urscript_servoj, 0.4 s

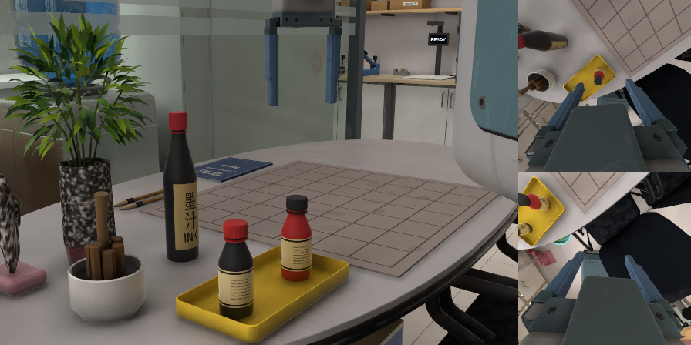R joints -13 125 100 0 -90 13, 660 -28 264, 0 0 -100, 0 -100 0, 80. L joints 2 156 195 0 -90 8, 802 194 264, 0 0 -100, 18 -98 0, 80. Torso joints 794. Camera -16 382 347, 96 -15 -23, -15 -99 0
servoj([-0.2294, 0.125, 0.100, 0.0005, -1.5709, 0.2292]) # right
rq_move(0) # right
servoj([0.0318, 0.156, 0.195, 0.0011, -1.5734, 0.1444]) # left
rq_move(0) # left
set_torso([0.794])

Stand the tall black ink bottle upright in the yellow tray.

servoj([0.0937, 0.165, 0.204, 0.0037, -1.5666, 0.3862]) # left
rq_move(45) # left
